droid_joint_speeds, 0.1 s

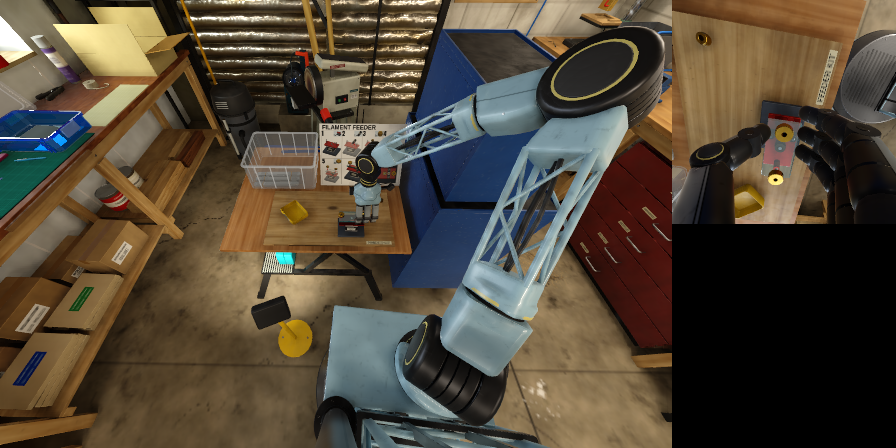R joints 27 44 56 120 -54 46 -129, 595 159 131, 0 0 -100, -98 -20 0, 36, tips 0 -30 176, 30 28 178, 0 29 178, -30 28 178. Torso joints 480. Camera 12 211 870, 57 6 -82, 11 -99 0

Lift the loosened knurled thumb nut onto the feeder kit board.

[0.10, 0.07, 0.15, 0.00, -0.09, 0.11, 0.07, 0.76, 0.000, 0.000, 0.000, 0.000, 0.000, 0.000, 0.000, 0.000, 0.000, 0.000, 0.000, 0.000, 0.005]
